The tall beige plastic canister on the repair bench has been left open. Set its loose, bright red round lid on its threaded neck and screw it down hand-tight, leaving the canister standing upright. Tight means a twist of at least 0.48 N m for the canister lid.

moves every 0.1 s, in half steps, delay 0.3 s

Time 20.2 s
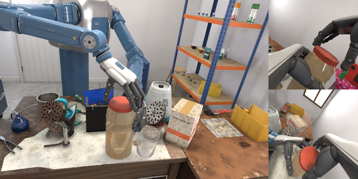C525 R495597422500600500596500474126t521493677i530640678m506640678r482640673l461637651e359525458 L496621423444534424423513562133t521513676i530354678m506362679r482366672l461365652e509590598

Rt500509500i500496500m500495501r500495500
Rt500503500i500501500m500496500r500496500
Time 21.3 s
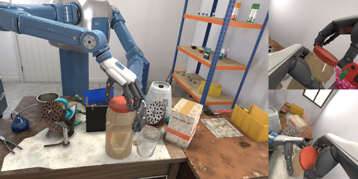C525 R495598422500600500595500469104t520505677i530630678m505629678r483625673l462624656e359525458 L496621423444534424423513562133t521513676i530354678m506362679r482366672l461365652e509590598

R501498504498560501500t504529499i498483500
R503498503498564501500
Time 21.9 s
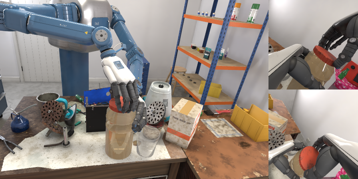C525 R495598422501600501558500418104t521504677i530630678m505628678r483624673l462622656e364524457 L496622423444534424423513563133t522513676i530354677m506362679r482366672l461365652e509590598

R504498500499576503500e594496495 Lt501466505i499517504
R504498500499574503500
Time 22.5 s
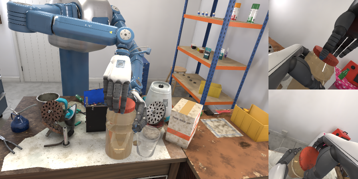C525 R496598422502600500486501401104t520503677i530629678m505628678r483624673l462622656e383524456 L496621422444534424423512563133t523512676i530354677m506362679r482366672l461365652e508589598

R502498499500556504500e575502512
R500498500499548503500t508526500e564488512 Lt498466505
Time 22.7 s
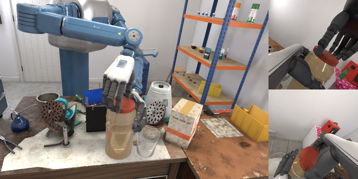C525 R496598422501600500453501412104t519503677i530629678m505628678r482624673l462622656e396524457 L496622422444534424423513562133t523512676i530353677m506362679r482366672l461365652e509590598

R500496500499540503500e558482512
R499496498501536502500t513526500e554486512
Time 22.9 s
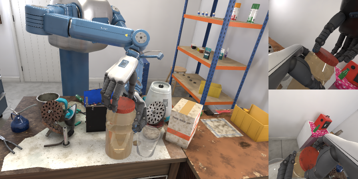C525 R496598422501600500436501423104t516504677i530629678m505629678r483624673l462622656e402524458 L496622422444534425423513563133t523512676i530354677m506362679r482366672l461365652e509590598

R499496498501532502500e547484512
R499496498498526501500t515526500i498487500
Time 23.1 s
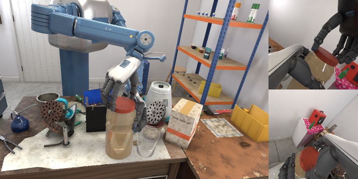C525 R496598422500600500426500433104t515504676i530629678m506629678r483624673l462622656e407522458 L496621423444534425424512563133t522512676i530354677m506362679r482366672l461365652e509589598

R498494501498522501500e533494509
R498496501
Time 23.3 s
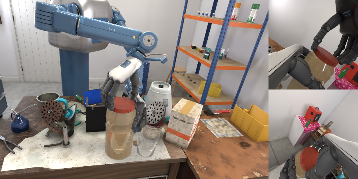C525 R496598421500600500419500441104t515504676i530629678m506630678r483624673l462622656e410520459 L496622423443534425424512564133t521512676i530353677m506362679r482366672l461365652e510589598

Rt515525500
hold
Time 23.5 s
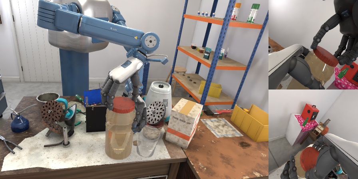C525 R496598421500600500416500446104t516504677i530629678m506630678r483624673l462622656e412519460 L495622423443534426424512564133t521512676i530353677m506362679r482366672l461365652e510588597

Rt516524500i498488500m499491499
Rt509514501i498493501m499494500l499503499 Lt500480504i499511503m500510500
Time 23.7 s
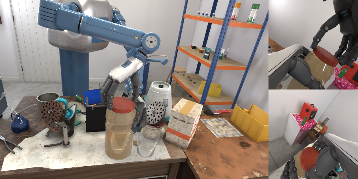C525 R496598421500600500415500447104t517504677i530629678m506630678r483624673l462622656e412519460 L495622423443534426424512564133t521512676i530353677m506362679r482366672l461365652e510588597

Rt500502500i500499500m500499500l500501500 Lt500497501i500502501m500502500
Rt498500500i501500500m501501500r500501500l500501500 Lt500501500i500499500m500499500r500499500
Rt499500500i501501500l500502499 Ll500499500
Rt501500500i500501500m500501500r500502500l500502499 L500496504t500498500m500499500r500498500l500498499
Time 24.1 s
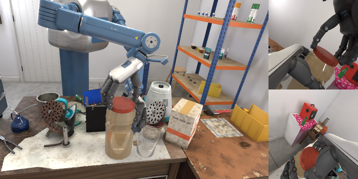C525 R496598421500600500415500447105t519503677i529630678m505630678r483624673l462621657e412519460 L495622423443535426424512564134t522513676i530353677m506362679r482366672l461365652e510588597

Rt501500500i499501500m500501500r500502500l500502499 Lt499499499i499503501m500499500r500498500
Rt501497500i499504500m500504500r500505500 Lt499502497i499500500m500496500r500495500l500495498
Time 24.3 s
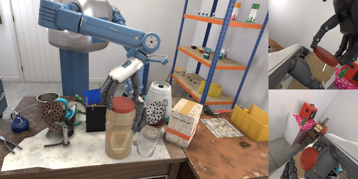C525 R496598421500600500415500448108t516502676i530630678m506631678r482625673l462622656e412519460 L496622423443535425424513564136t522517675i531348676m506361679r482366672l461365652e509589598

Rt503492500i500508500m500509500r500511500l500509497 Lt499509494i500491495m500489498r500490500l499491496
Rt504489500i500510500m500510500r500514500l499514495 Lt500513493i499489494m500483494r500487499l500488494
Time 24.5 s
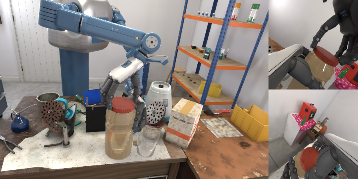C525 R496598421500600500414500449109t516501676i530631678m506632678r482626673l463623656e413519460 L496622423444535425423513563136t522516675i531349676m506360679r482364672l461365652e509590598

Rt503493500r500512500l499513495 Lt498513493i500488492m500485493r500482495l500485491
Rm500502500l499509497 Lt498507496i500488491m500489494r500486494
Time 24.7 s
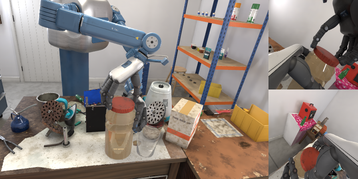C525 R496598421500600500414500449113t517499676i530634678m506634678r482629673l462624655e413519460 L496622423444534424423513563136t521517673i530348676m506358679r482361672l461362651e509590598

Rt501500500l499505498 Lt500502499i500492494r500489494l500493495
R499486503l499503499e512492504 L500492504t502499501i500502500l499494496
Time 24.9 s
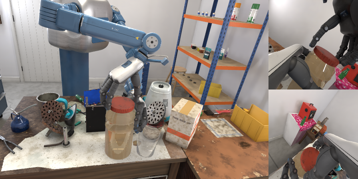C525 R496598421500600500414500449129t520491676i530641678m506641678r482639673l462634652e413519460 L496622423444534424423513562136t521526668i530344674m506346675r482352672l461355647e508591598

R499462503e511468507 L500482506t501497502
R494436502e508440510 L504468509t502498501r500499500l499495496
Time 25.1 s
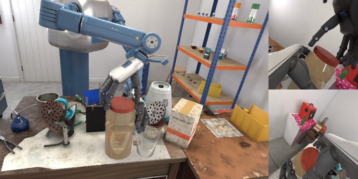C525 R496598421500600500414500449130t520491676i530642678m506642678r482643673l461640650e413519460 L496622423445534424423513562136t520531666i530336668m506340671r482342667l461348642e508591598

R486414497500496500500e496436508 L506456515t501499501l500497497
R471408485500492500500l500502499e479436506 L510442520t500500501
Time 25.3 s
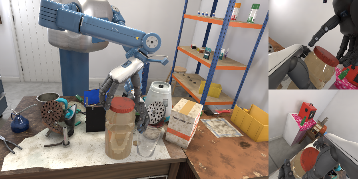C525 R496597421500600500414500449130t521491676i530642678m506642678r482643673l461641649e413515460 L496621423445534424423513562136t521530667i530336668m506339671r482339665l461346641e509591599

R452416473502488499500e460444502 L513424523t499500500
R438428466503484501500e444462498 L517412528
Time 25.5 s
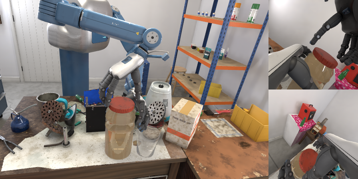C525 R496592421500600500414500449130t521491676i530642678m506642678r482643673l461641649e413511461 L496619423445534424423513562136t521528668i530339669m506339671r482338665l460344640e511590599

R434434461501482502500e437476496 L520404535
R437440464500482500500 L523406545e580420526
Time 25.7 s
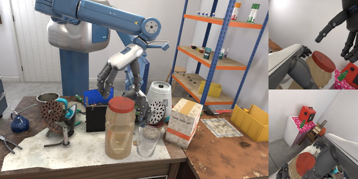C525 R492580418500600499416500445130t521491676i530642678m506642678r482643673l461641649e406501461 L498611425445534424422513562136t522528668i530339669m506339671r482338665l461346641e519586602

R446448471498486501500 L529414560e587416538
R463460482498490501500 L530426568e577432546
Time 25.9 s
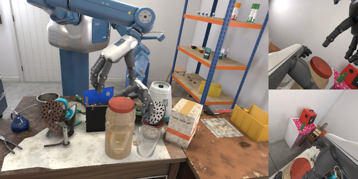C525 R485573414500600501420500440130t521491676i530642678m506642678r482643673l460643648e397497461 L500601428445534423422513561136t521528668i530339669m506339671r482338665l462346641e526581606

R483480496 L526444565
R496492500 L520462548
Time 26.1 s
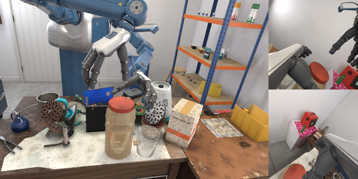C525 R480568410500600501423501436130t521491676i530642678m506642678r482643673l461643648e393497460 L502594432446534423422513561136t521528668i530339669m506339670r482338665l462346641e531578608

L509480524
hold
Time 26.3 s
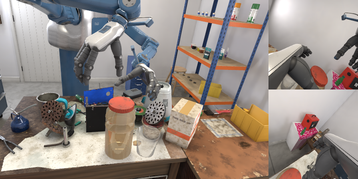C525 R475563408500600500427500432130t521491676i530642678m506642678r482643673l460643648e387496460 L506584441446534423422513561136t521528668i530339669m506339670r482338665l462346641e542570617

L496500501
hold
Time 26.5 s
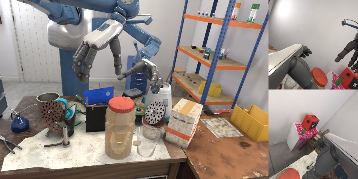C525 R475563408500600500427500432130t521491676i530642678m506642678r482643673l460643648e388496460 L508581444446534423422513561136t521528668i530339669m506339670r482338665l462346641e544569618

R498496507
hold
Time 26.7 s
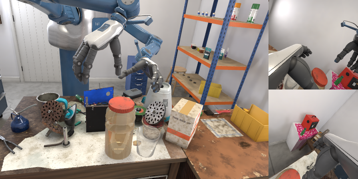C525 R475563407500600500426500432130t521491676i530642678m506642678r482643673l460643648e388496460 L507581445445534424423513562136t521528668i530339669m506339670r482338665l462346641e545567619

L502496506
L504496505
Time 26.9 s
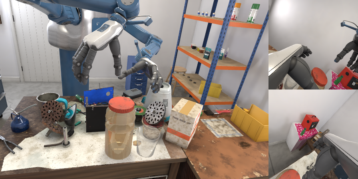C525 R475563407500600500426500432130t521491676i530642678m506642678r482643673l460643648e387496460 L507581445444534424423513562136t521528668i530339669m506339670r482338665l462346641e545567619

hold
hold
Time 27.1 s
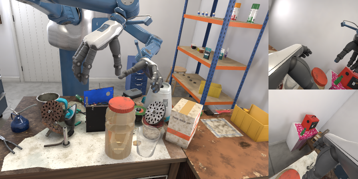C525 R475563407500600500426500432130t521491676i530642678m506642678r482643673l460643648e387496460 L508581445444534424423513562136t521528668i530339669m506339670r482338665l462346641e545567619

R499496503
hold
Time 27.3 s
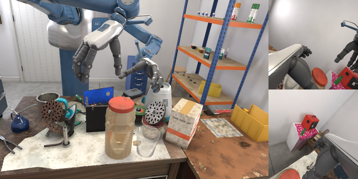C525 R475563407500600500426500432130t521491676i530642678m506642678r482643673l460643648e387496460 L508581445444534424423513562136t521528668i530339669m506339670r482338665l462346641e545567619

R500496504
hold
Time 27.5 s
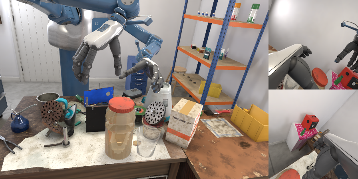C525 R475563407500600500426500432130t521491676i530642678m506642678r482643673l460643648e387496460 L508581445444534424423513562136t521528668i530339669m506339670r482338665l462346641e545567619

hold
hold
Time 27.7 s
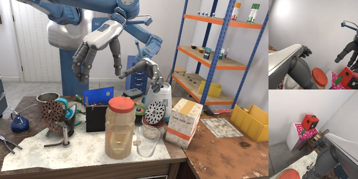C525 R475563407500600500426500432130t521491676i530642678m506642678r482643673l460643648e388496460 L508581445444534424423513562136t521528668i530339669m506339670r482338665l462346641e545567619

hold
hold
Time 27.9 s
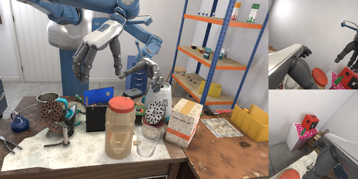C525 R475563407500600500426500432130t521491676i530642678m506642678r482643673l460643648e388496460 L508581445444534424423513562136t521528668i530339669m506339670r482338665l462346641e545567619

hold
hold
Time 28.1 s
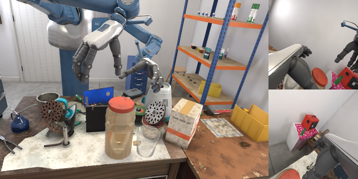C525 R475563407500600500426500432130t521491676i530642678m506642678r482643673l460643648e388496460 L508581445444534424423513562136t521528668i530339669m506339670r482338665l462346641e545567619

done
